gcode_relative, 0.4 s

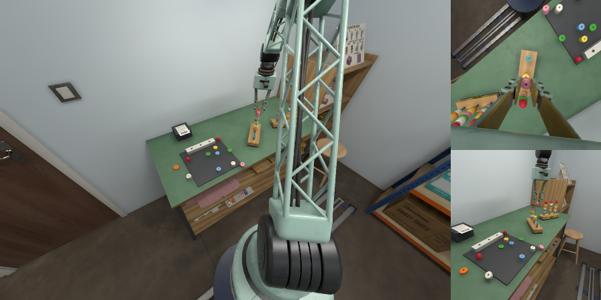R 683 -505 235, -2 1 -100, 71 71 0, 26. Camera 48 167 785, 59 -37 -72, -54 -84 0

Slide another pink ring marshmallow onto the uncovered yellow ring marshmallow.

G91 G1 X4.1 Y-2.3 Z-11.5 A0.0 B0.0 C0.0 S21.8
